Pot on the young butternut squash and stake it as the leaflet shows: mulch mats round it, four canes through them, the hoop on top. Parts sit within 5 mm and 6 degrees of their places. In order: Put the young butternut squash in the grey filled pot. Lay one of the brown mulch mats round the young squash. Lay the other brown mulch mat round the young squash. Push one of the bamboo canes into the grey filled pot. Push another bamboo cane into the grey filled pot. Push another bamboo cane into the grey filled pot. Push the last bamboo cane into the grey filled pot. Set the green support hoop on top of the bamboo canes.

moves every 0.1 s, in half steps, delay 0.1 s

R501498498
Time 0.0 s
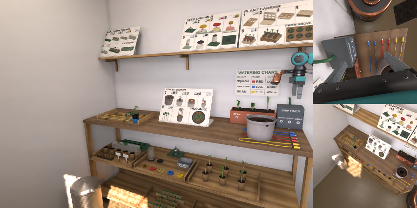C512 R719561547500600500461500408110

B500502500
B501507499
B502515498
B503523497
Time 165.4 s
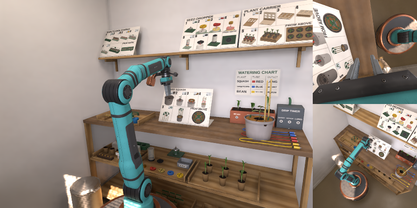C512 R520558598507600497454500411033

R377540572516502527500
R378544570515502529500
R381544569515502529500
R381544569515502529500
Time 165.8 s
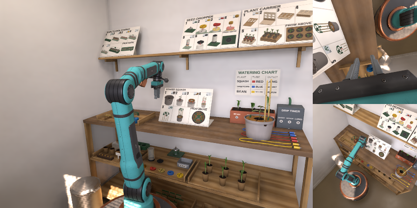C512 R498565611492600505453500412033

R383542565516502527500
R383540565516502527500
R383540565515502529500
R382540567515502529500
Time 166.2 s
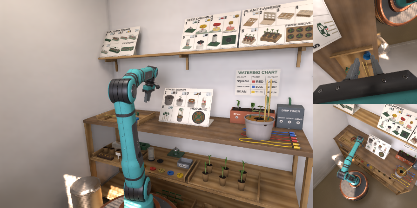C512 R478573622477596513452501412033

R382540567515502529500
R382538567516502527500
R384538568514502526500
R386542567513502524500
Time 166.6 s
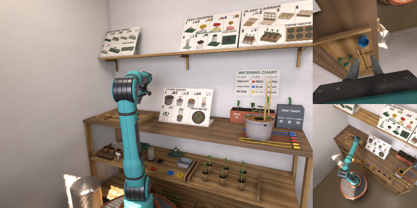C512 R458580634462590521451500413033

R391544567512502521500
R392552563510500516500
R396556565509500513500
R399562568506498511500
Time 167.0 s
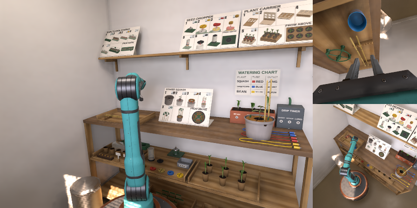C512 R439588645453584527450500413033

R403562573507498510500
R410556573505498509500
R421548567506498507500
R434538554
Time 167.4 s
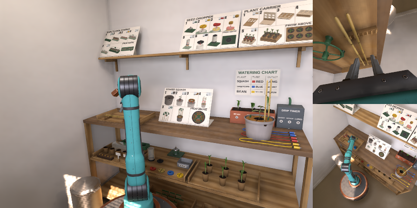C512 R422598658448581528451500413033

R449530540505500504500
R468516523503500503500
hold
R497500501
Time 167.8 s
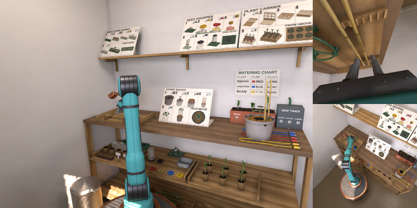C512 R414604665447579529452500412033

hold
hold
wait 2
R504496495
hold
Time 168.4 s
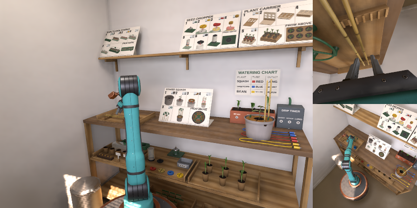C512 R413604665446579530452500412033

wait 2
R501498498
hold
R501498498500500500494
R501502498
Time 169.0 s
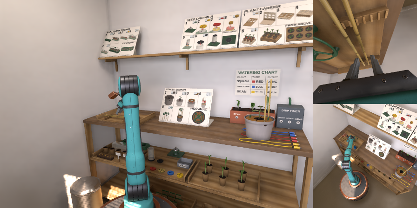C512 R414604665446579530452500412033

R503508499500500500491
R503518497
R502524496
R502530496
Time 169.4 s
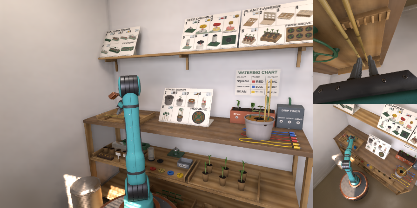C512 R414606665446579529452500412018

R501532498
R502532501
R501530498502502501500
R501526498
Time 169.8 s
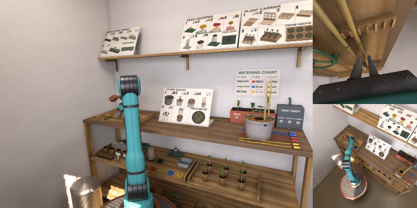C512 R414611665446579530452500412018

R500520496
hold
R502504496
hold
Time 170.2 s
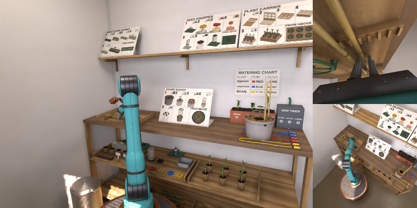C512 R414616665446579530451500413018

hold
hold
R499496497500500500482
hold
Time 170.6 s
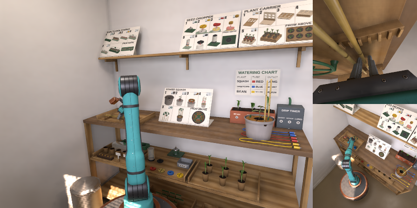C512 R414616665446579530451500413018

hold
R501498498
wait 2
R501476498
R503454497
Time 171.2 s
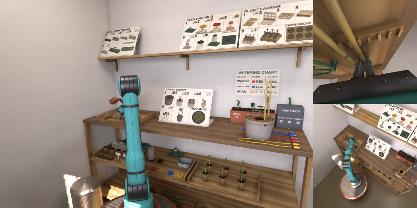C512 R414616665446579530451500413007

R509430489497500497500
R521418479496498494500
R541412464492498488500
R564408452492498483500
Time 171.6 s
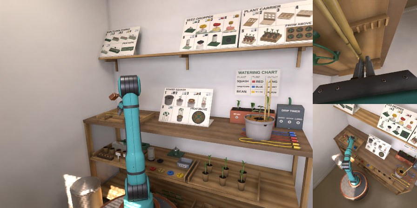C512 R416605663448580529452500413007

R582418440488498477500
R595426431486498472500
R599434426484496468500
R602434425484496468500
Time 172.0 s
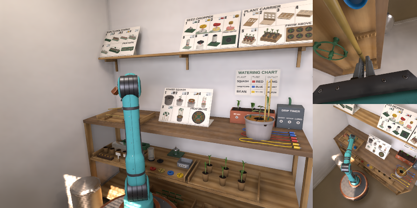C512 R430591653459588523453501412007

R605428429484496468500
R605424429484498468500
R607422428484498468500
R607426423484498468500
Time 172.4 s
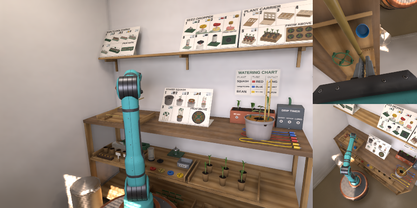C512 R448579641476596513455501411007

R607426423484496468500
R607428423484496468500
R609434429485496471500
R614442433485496471500
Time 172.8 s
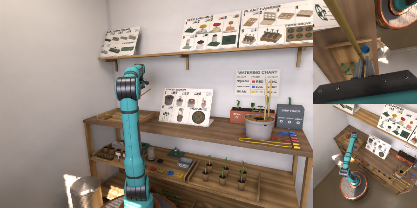C512 R467566628493600504457501410007

R622452439486496472500
R628456441488496473500
R630460445490496474500
R630464447490496474500
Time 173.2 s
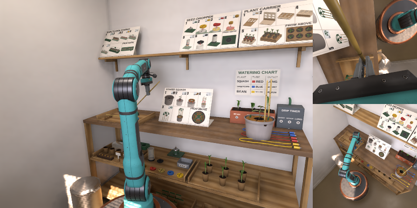C512 R488558618509600497459501409007

R630466445490496474500
R631466443490496474500
R632468441492496474500
R633468444492496474500
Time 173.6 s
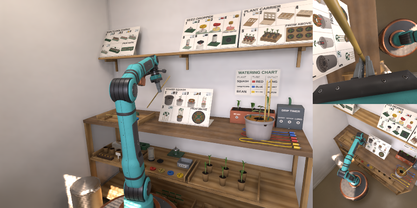C512 R510552608523597492461502408007

R632470441490496474500
R631468439490494474500
R630468436490494474500
R631466439492494474500
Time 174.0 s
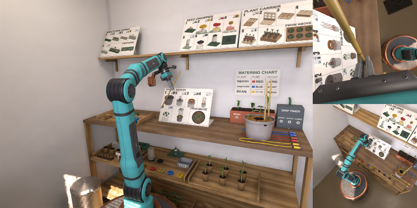C512 R533547598537592488464502407007

R630466440490496474500
R629466442490496474500
R629466442490496474500
R630464445492496474500
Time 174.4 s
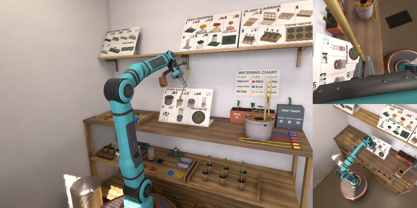C512 R556541588550585484467502406007

R630466445492496474500
R632470446490494474500
R631472443490494474500
R629470442490494474500
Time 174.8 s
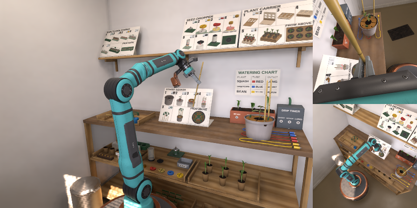C512 R578536579562576482470502405007

R629468442491496476500
R629472444492496479500
R634480447493498481500
R637490450496498485500
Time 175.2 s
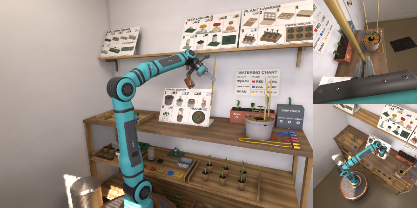C512 R601531569572566480473501404007

R635502454
R631512458498498495500
R628518466
R627520467
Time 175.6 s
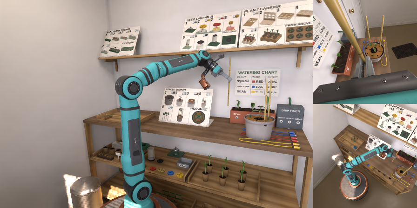C512 R624532561575562480473501404007

R627522467
R623526461
R610534460
R594540461
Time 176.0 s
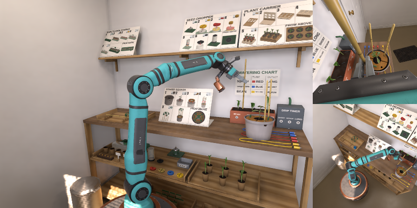C512 R646536555576562480473501404007

R574544468
R553542476
R529526485
R511512494
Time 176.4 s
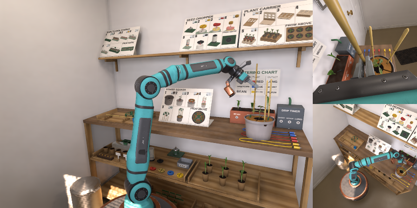C512 R659544550576562480474501404007

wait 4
R496496500
R494496499
hold
hold
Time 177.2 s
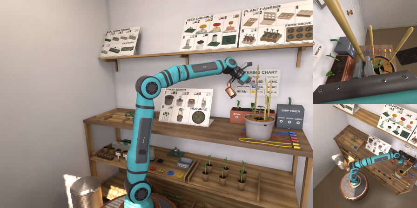C512 R660545550576562480474501404007

hold
R497498503
hold
R495498506
R495498506
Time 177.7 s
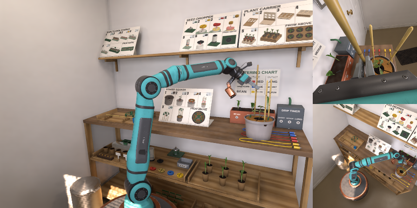C512 R660545550576562480474501404007

R495498506
R496498505
R497498503
hold
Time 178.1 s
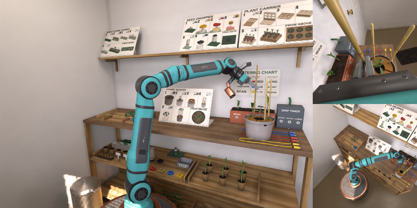C512 R660545551576562480474501404007

hold
hold
R496500498
R496502498
R498506499
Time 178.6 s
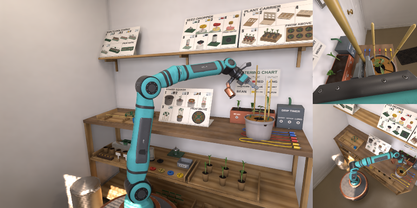C512 R660546551576562480474501404007

R498508499
R498508499
R498508499
R497508497
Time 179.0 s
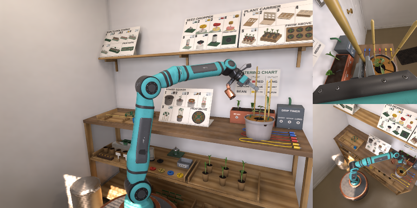C512 R660548551576562480474501404007

R499508497
R497508497
R496506498
R496506498
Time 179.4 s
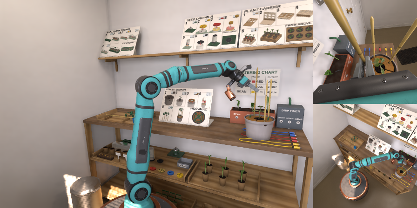C512 R660549551576562480474501404007

R496504498
hold
hold
hold
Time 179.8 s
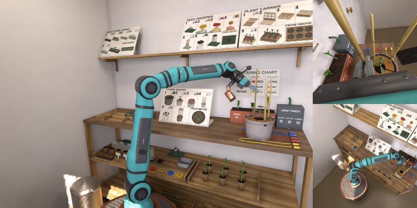C512 R660551551576562480474501404007

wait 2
R496502500
R496506500
R495512502
R496514500
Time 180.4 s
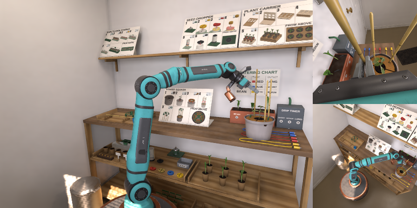C512 R660552551576561480474501404007

R496518500
R496520500
R496522500
R496522500
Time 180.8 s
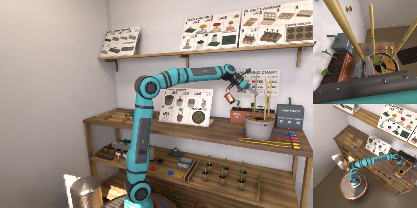C512 R660555551576561480474501404007

R498522499
R498522499
R500520500
R500520500
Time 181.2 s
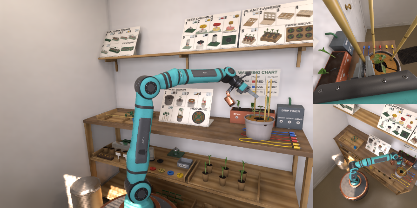C512 R660560551576562480474501404007

R498520499
R496520500
R496518500
R497516501
